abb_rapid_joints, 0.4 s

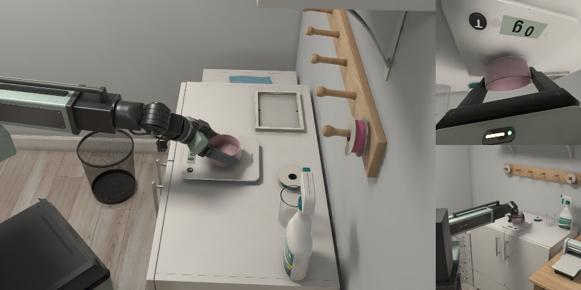R joints 53 76 31 -51 -44, 589 -539 51, 69 -25 -67, 34 94 0, 94. Torso joints 523. Camera -102 -1270 992, 49 55 -68, 74 -67 0
MoveAbsJ [52.7,75.9,30.6,-51.4,-43.8], vmax, fine, tool0;
g_MoveTo 93.8;
Set_torso [523.2];

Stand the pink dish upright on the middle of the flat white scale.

MoveAbsJ [52.6,81.1,28.2,-52.9,-42.3], vmax, fine, tool0;
g_MoveTo 87.9;
